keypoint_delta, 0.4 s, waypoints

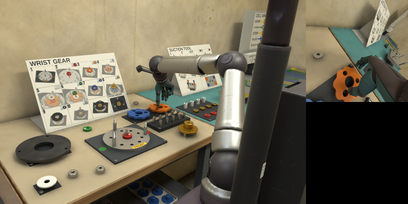R 63 437 1230, 0 100 1, 40 -1 92, 69, tips 15 6 124, 24 89 125, 6 89 126, -10 40 66, -22 40 59. Base. Camera 1338, 2 34 94, 100 -5 0

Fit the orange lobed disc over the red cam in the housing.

R499523501495499490504499511t500494500i500505500m500505500l501500500 B500500500
